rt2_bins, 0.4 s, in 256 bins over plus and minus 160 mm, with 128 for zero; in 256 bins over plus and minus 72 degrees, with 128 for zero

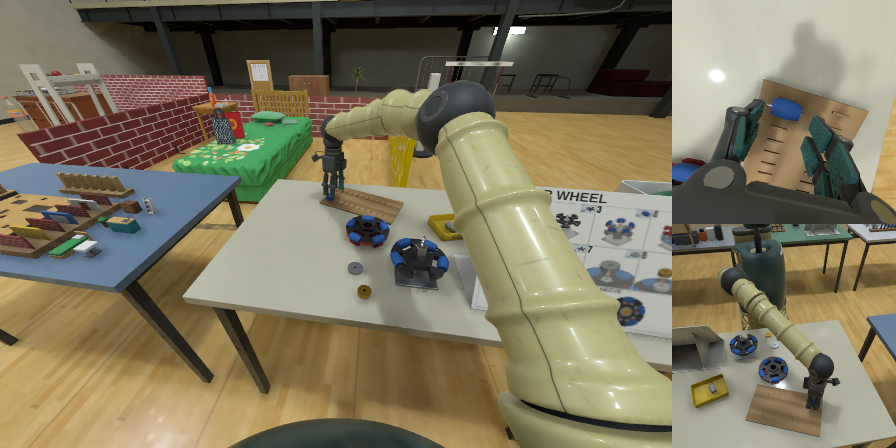R 958 2 61, 0 0 -100, 87 -50 0, 60. Base. Camera 137 -1 493, 80 -1 -60, -1 -100 0

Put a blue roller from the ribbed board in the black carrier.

0 129 130 116 128 128 128 118 128 128 128
